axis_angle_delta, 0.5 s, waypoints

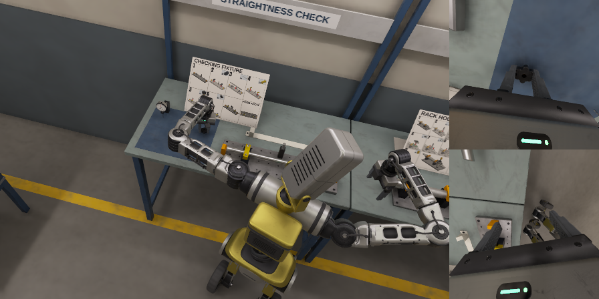R 370 -282 200, 0 0 -100, -80 -60 0, 100. L 348 567 23, 1 0 -100, -48 87 0, 32. Base. Camera -634 -30 1348, 56 26 -79, 52 -85 8

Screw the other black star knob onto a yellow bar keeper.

right position: 0.0 0.0 0.0
left position: 0.1 -1.5 7.1; gripper: 2.2
base: 0.0 0.0 0.0
